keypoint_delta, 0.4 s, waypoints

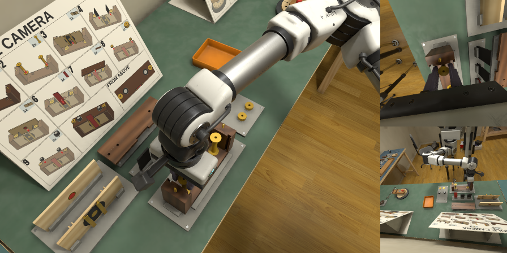R -8 558 226, 0 100 0, -83 0 56, 24. Camera 636, 1 85 53, 100 -1 0

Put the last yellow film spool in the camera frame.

R500504500513501491488501508
